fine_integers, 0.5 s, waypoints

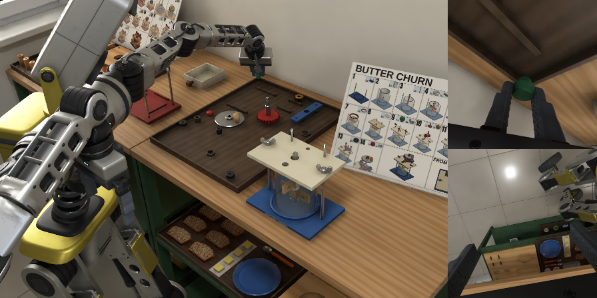R 250 -198 332, 0 0 -100, -91 41 0, 110. L 194 855 59, -9 46 -88, -98 -19 0, 24. Base. Camera 756 -806 970, -33 75 -58, 93 35 -7
24956,-19832,33184,17079,-26333,22,11000,19386,85486,5914,-21447,17695,5325,2378,0,0,0

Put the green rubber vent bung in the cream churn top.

24946,-19838,33160,17081,-26334,20,11000,23939,68967,15075,-19153,19821,4731,0,0,3,3
